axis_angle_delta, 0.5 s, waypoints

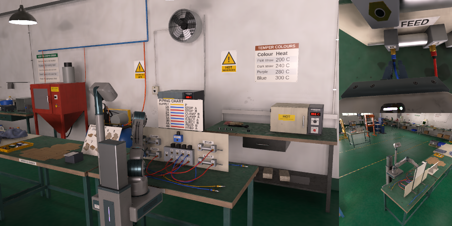R 611 327 884, 50 1 -87, 0 -100 -1, 15. Base. Camera -1313 -1067 1625, 85 50 -16, 50 -87 -3

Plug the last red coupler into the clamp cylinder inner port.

position: -0.6 0.4 0.0; rotation: -0.75 -0.60 0.28 0.5; gripper: 1.4
base: -0.1 0.0 0.1
